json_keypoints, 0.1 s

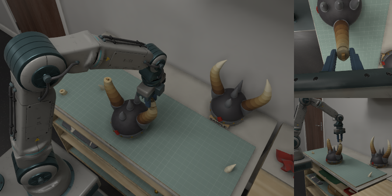R 476 -132 278, 2 -1 -100, 100 1 2, 29. Base. Camera 9 -441 1042, 49 34 -80, 59 -80 2
{"arm": {"points": [473.2, -131.6, 398.4, 451.3, -132.5, 277.9, 500.1, -132.0, 278.9]}, "base": [0.0, 0.0, 0.000]}

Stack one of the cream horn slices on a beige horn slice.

{"arm": {"points": [469.5, -133.8, 394.1, 456.6, -136.1, 273.3, 494.5, -135.3, 275.2]}}
